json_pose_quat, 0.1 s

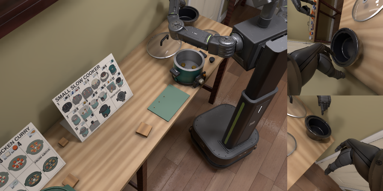R 566 -194 197, 1 -2 -100, 83 55 0, 44, tips 12 -1 105, 12 74 105, 6 37 63, -9 34 56, -18 33 50. L 665 111 154, 42 11 -90, 2 99 13, 41, tips 13 -1 105, 13 -73 105, 5 -37 63, -8 -34 55, -18 -33 50. Base. Camera -707 1144 1399, 53 -29 -80, -49 -87 0
{"right": {"position": [0.566, -0.194, 0.197], "rotation": [0.012, 0.473, 0.881, -0.007], "gripper": 0.044, "thumb": [0.012, -0.001, 0.105], "index": [0.012, 0.074, 0.105], "middle": [0.006, 0.037, 0.063], "ring": [-0.009, 0.034, 0.056], "little": [-0.018, 0.033, 0.050]}, "left": {"position": [0.665, 0.111, 0.154], "rotation": [0.216, 0.023, 0.974, 0.061], "gripper": 0.041, "thumb": [0.013, -0.001, 0.105], "index": [0.013, -0.073, 0.105], "middle": [0.005, -0.037, 0.063], "ring": [-0.008, -0.034, 0.055], "little": [-0.018, -0.033, 0.050]}, "base": [0.000, 0.000, 0.000]}

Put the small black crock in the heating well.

{"right": {"position": [0.583, -0.166, 0.184], "rotation": [0.055, 0.397, 0.916, -0.020], "gripper": 0.036, "thumb": [0.012, 0.004, 0.104], "index": [0.012, 0.067, 0.105], "middle": [0.006, 0.037, 0.062]}, "left": {"position": [0.665, 0.112, 0.147], "gripper": 0.029, "thumb": [0.013, -0.012, 0.105], "index": [0.013, -0.068, 0.105], "middle": [0.005, -0.037, 0.062]}}
